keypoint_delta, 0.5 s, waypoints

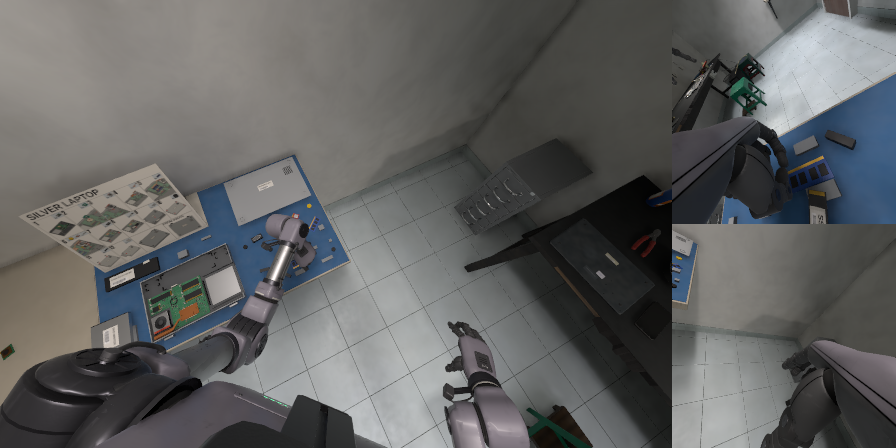R 335 733 -96, 0 100 0, 32 0 95, 96, tips 15 -12 123, 26 105 124, 5 106 125, -16 106 122, -40 102 103. L -132 872 193, -6 98 17, -63 -17 76, 0, tips 16 -44 108, 22 -58 109, 5 -43 70, -11 -40 62, -27 -38 56. Base. Head 19 69. Camera 1709, 0 93 36, 100 0 0

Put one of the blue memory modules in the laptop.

R499499500501500500501500500 L505480511495499502505501494t500514501i500495501m500500504r500500504l501500504 B500500500
